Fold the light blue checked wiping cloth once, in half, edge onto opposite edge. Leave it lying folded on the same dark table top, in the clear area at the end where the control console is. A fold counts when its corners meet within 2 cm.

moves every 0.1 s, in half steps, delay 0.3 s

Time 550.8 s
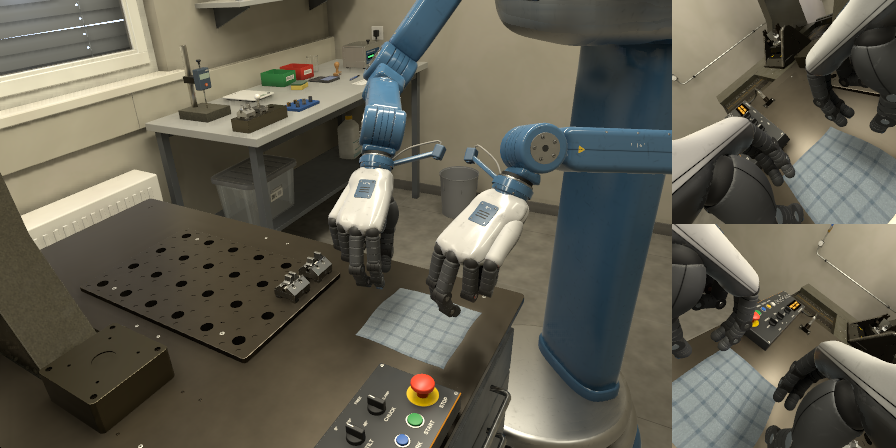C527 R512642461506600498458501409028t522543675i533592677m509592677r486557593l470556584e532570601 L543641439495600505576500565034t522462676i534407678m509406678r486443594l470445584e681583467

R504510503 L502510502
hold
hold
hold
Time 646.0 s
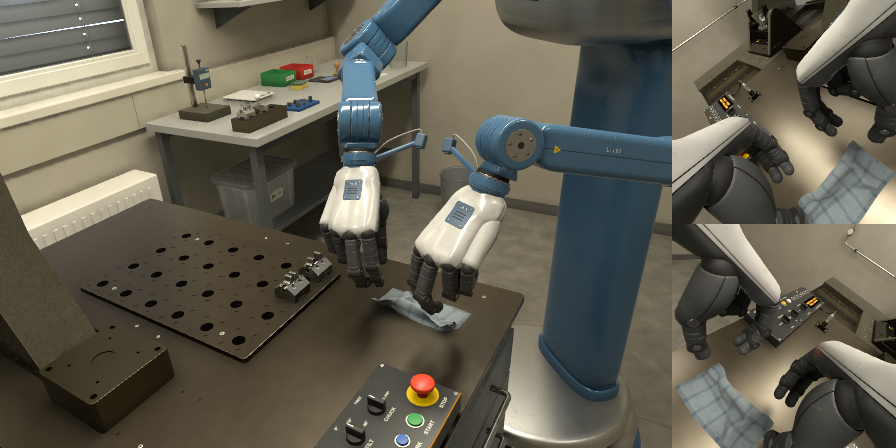C527 R510636463516598510467515407045t521533677i533599678m509600678r486557594l470556585e517555595 L538635441505598519577484561045t522467676i534401678m509400678r486443594l470444584e669587461

L503496505
hold
hold
hold
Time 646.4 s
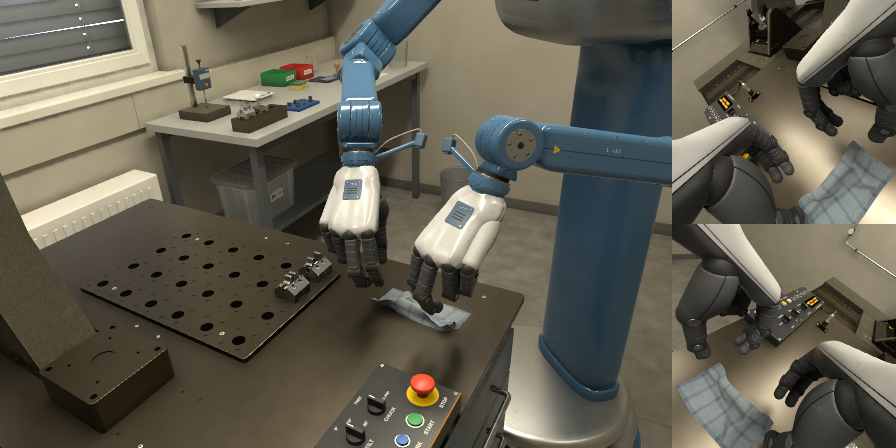C527 R510636463516598510467515407045t521533677i533599678m509600678r486557594l470556585e517555596 L538635442505598519577484561045t522467676i534401678m509400678r486443594l469444585e669587461

R514512504495494505500t500505500i500496500m500496500e503506509 L499514518493508505500t500497500i500503500m500503500
R527528508488490510500t500506500i500495500m500495500e509516522 L497528534488512510500t500496500i500504500m500504500
R532536513486488510500t500506500i500495500m500495500 L501536543486512514500t500496500i500504500m500504500
R530534513487486508500t500505500i500495500m500495500 L504536539486510514500t500496500i500504500m500504500
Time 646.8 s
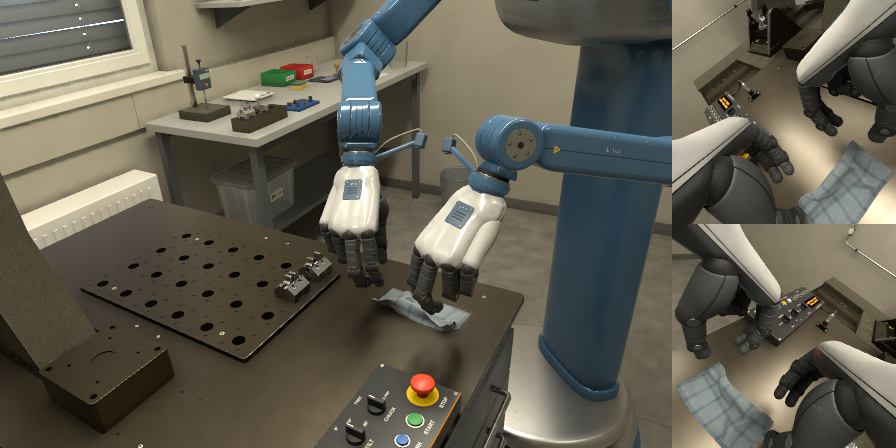C527 R511637463514599509468513406044t521534677i533599678m509599678r486557594l470556585e517555596 L538636442505598517579486560044t522466676i534401678m509401678r486443594l469444585e670587461

R522532512487492506500t500505499i500497499m500498499 L505534531488506510500t500497500i500504500m500504500
R517528511489498504500t501516495i499492498m500492497r500501497l501500497 L505530521491502509500t500497500i500504500m500504500
R509528507t500501500i500499500m500499500r499500500l501500500 L504528513t499497500
R505528505t501508498i500496499m500496499r500500498l500500499 L505528509t500492498i499503499m500503499r500500498l501500499
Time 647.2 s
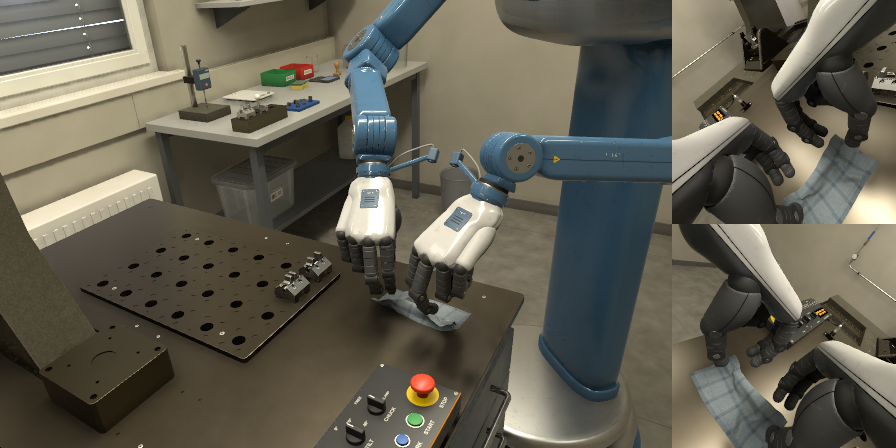C527 R516644465507600500476502403030t521542677i533592678m508593678r486557594l470556585e521560602 L537644449498600507584498555033t522461676i534407678m509406678r486443594l469444585e676586468

R503526505t501513496i499493498m500493498r500500496l500501497 L505526507t499500500i500501500m500501500r499500500l501500500
R503522507t500495501i500502501m500501501r500500501l500500501 L505522507t500499500
R503514505 L503512507t501489497i500505499m500505498r500500497l500500498
R503506505i501506502r500500503l500500502 L503504505t500501500i500499500m500500501r501500500l500500501
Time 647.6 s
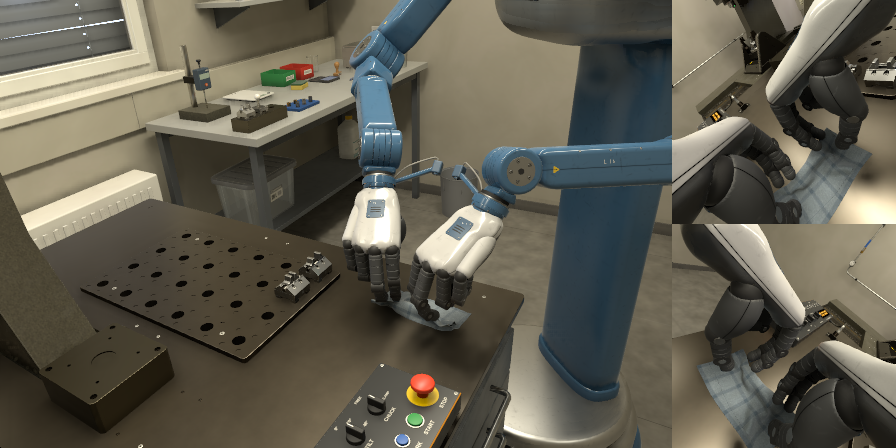C527 R517651466506600498476500403013t522553674i533586676m508587676r486557591l470556583e524563604 L538650451496600505584501555024t522456675i533410677m509410677r486443593l470444584e678586472

R502500502r500500501l500500501 L502500502t500503501r500500501l500500501
Lr500500502
hold
L502498502
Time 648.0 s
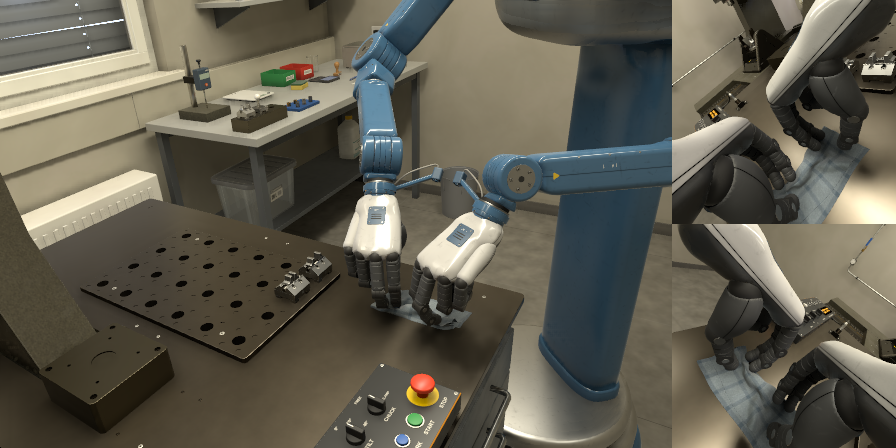C527 R517653466506600498475500403027t522543676i533591678m509590678r486557593l469556584e525564604 L538652451495600505584501555024t522455675i533410677m509411678r486443593l470445585e678586473

hold
hold
R502498502
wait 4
R502500502 L502500502
R502502502 L502502502
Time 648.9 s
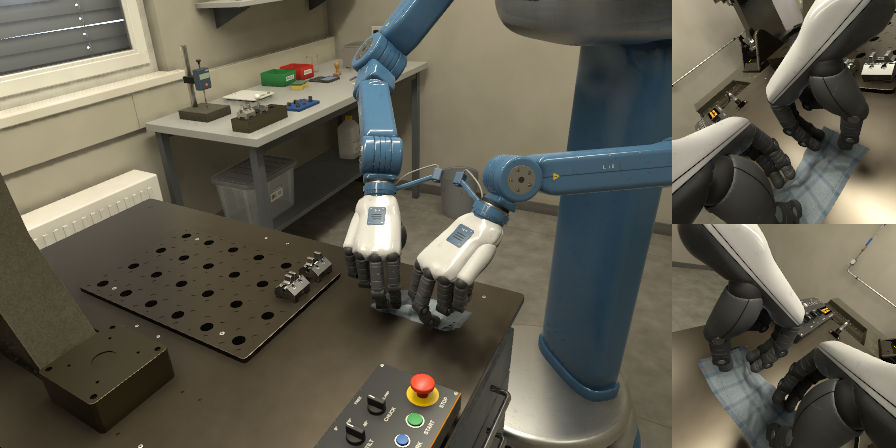C527 R517653466506600498475500403027t522543676i533591678m509591678r486557594l469556585e525564603 L538653451495600505584501555027t521458676i533409678m509410678r486443594l470444585e678586473

R502504502 L502502502
R502502500 L502502502
R502502500 L502502502
R504502503 L502502502
Rm501501500 Lm500499499
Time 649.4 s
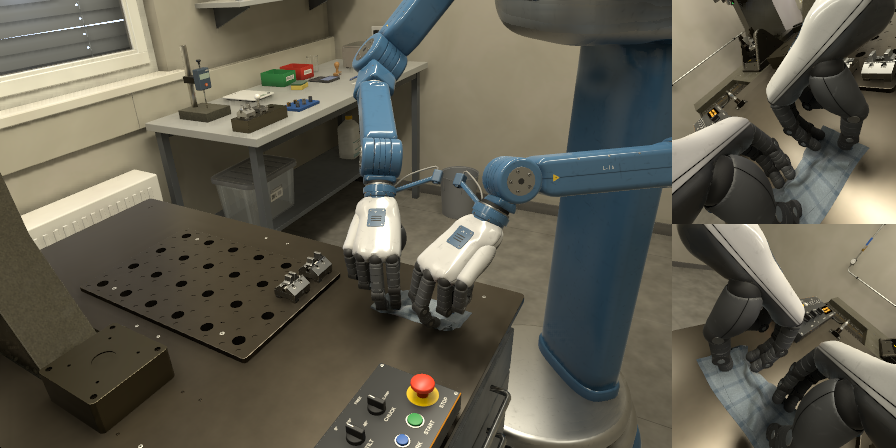C527 R517654466506600498475500403027t522543676i533591678m509590678r486557594l469556585e525564603 L538654451495600505584501555027t521458676i533409678m509410678r486443594l470444585e678586473

L500500502
R502502502 L500502502
Rt500499501m500501501
Lt500499500i500499500
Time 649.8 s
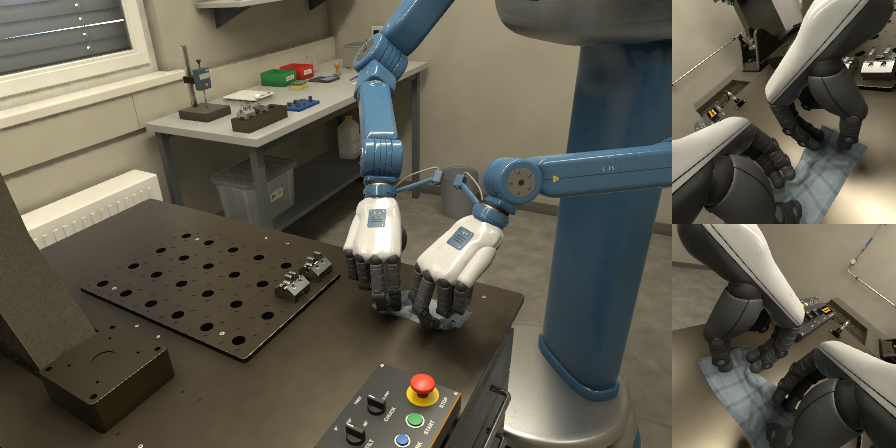C527 R517655466506600498475500403027t522543676i533591678m509590677r486557594l469556585e525564603 L538654451495600505584501555027t521458676i533409678m509410677r486443594l470444585e678586473

Lt500494499i500502500m500502500r500500498l501500498
Lt501489497i499504499m500504499r500500496l501500496
Rt500499500 Lt501487497i499506499m500505499r500500496
Lt501492498r500500496l501499496
Lt500500501i500501500m500501500r500500496l501499496
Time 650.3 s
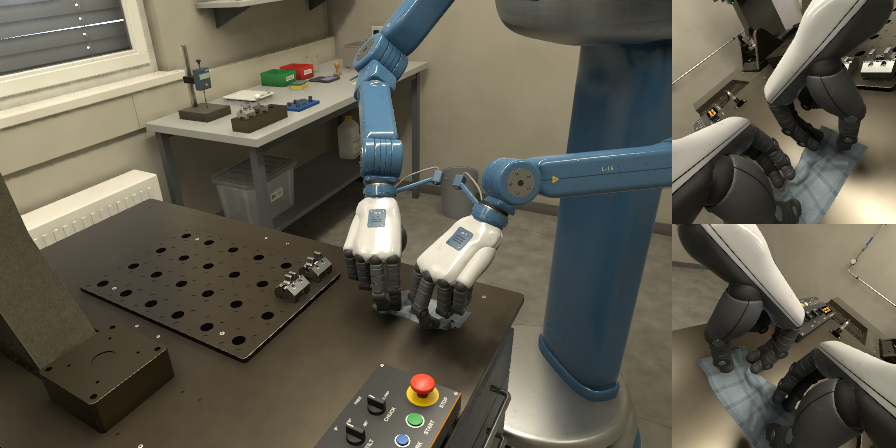C527 R517654466506600498475500403027t521543677i533591678m509590678r486557594l469556585e525564603 L538654451496600505584501555021t522453675i533411677m509411677r486443592l470444583e678586473

Rt500499500 Lt499504502m500499501r500500496
Lr500499496l500499497
L502498502t500503501i501499501r499499497l500499497
Lr499498498l500499498
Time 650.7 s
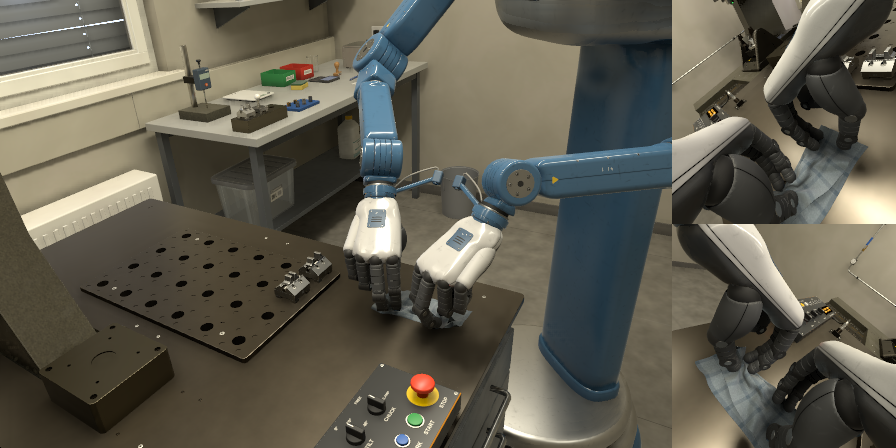C527 R517654466506600498475500403027t521542677i533591678m509590678r486557594l469556585e525564603 L538654451495600505584501555012t522448675i533414677m509414676r486443587l470443578e678586473

Rt499499500m499502501 Lt500502501r499499500l500500501
Lr500499503l500501503
L504498503t500503500i500499500m500498501r500500502
Rt500499500 L505500505t500509500i500494500m500494501r500500503l501502503
L505500505t500514501i500490500m500489501r500499505l501502504
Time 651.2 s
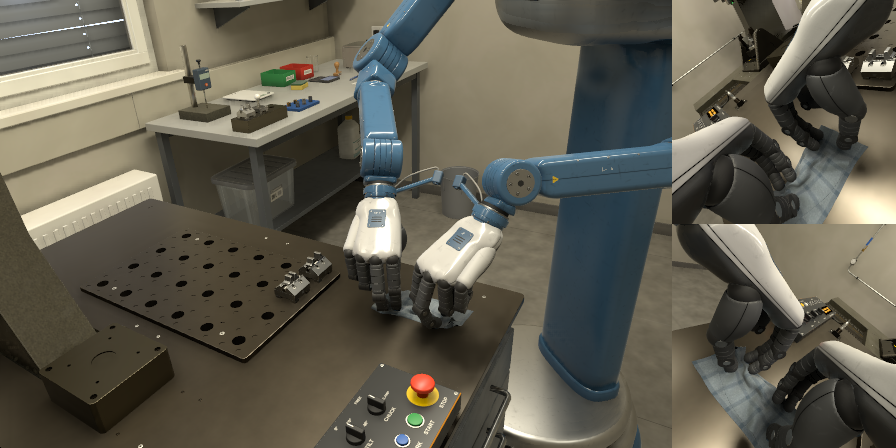C527 R517654466506600498475500403027t521542677i533591678m509590678r486557594l469556585e525564603 L538654451495600505584501555015t522450676i534413678m509414677r486442584l469442576e678586473

Rm501502501 L507500505t500514501i500489500m500488501l501502504
L507500505t499512501m500490501r500500503l500500503
L507500505t499510500r500501502l500500502
L505500505m500496500r500501502l500499502
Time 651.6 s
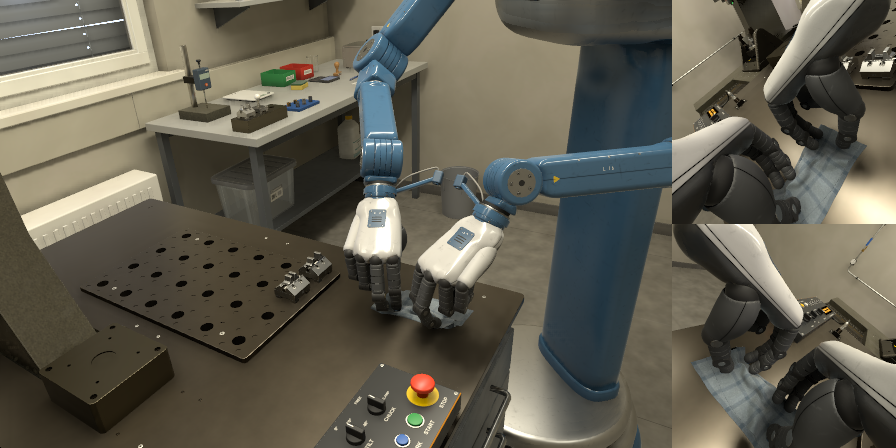C527 R518654465506600498475500403027t521542676i533591678m508590678r486557594l469556585e525564603 L539654452495600505584501555031t522459676i534406678m509406678r486442590l470445581e679586474

Lt499505500r500501502
Lt499503501m501499500
Rm500503501 L504500503t500494500i500502500m500503500l501500499
Lt501483497i499507499m500509498r500500496l501500496
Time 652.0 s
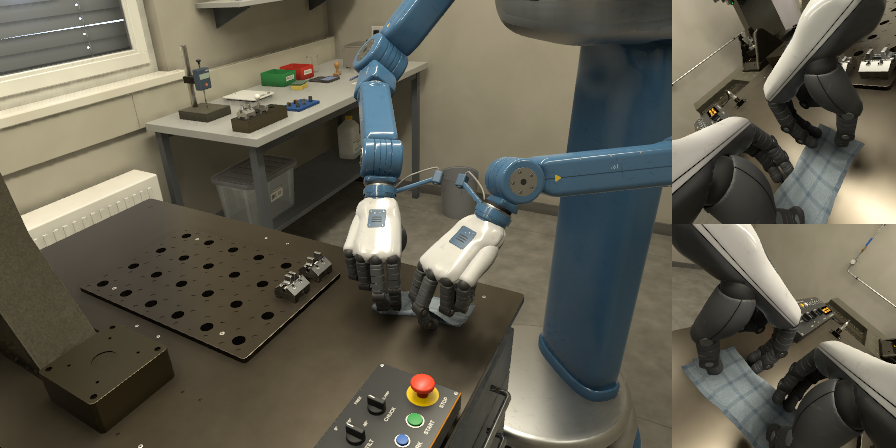C527 R517655465506600498475500403027t521542676i533591678m509590678r486557594l469556585e525564603 L539654452495600505584501555047t521468676i534401678m509399678r486442593l469445584e679586474

Lt502472493i499512497m499513496
Rt500499501 Lt502478495i499511498m500511497r500500496l501499496
Lt500494499i500505499m500504499r500500496l501499496
Lt498521506i501491503m500492504r500500503l500500503
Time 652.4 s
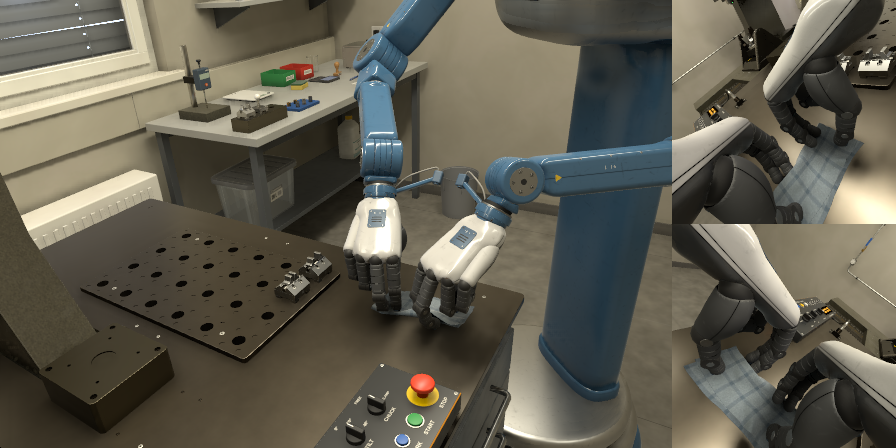C527 R517655465506600498475500403028t521542676i533591678m509591678r486557594l469556585e525565603 L540654452496600505584501555024t522453673i533408677m509407676r486443590l470444581e679585474

Lt498524506i501488503m500489504r500500503l500502504
Li501490502
Rm500501501 Lt500509501m500495501r500500503l500500502
Lt499506500
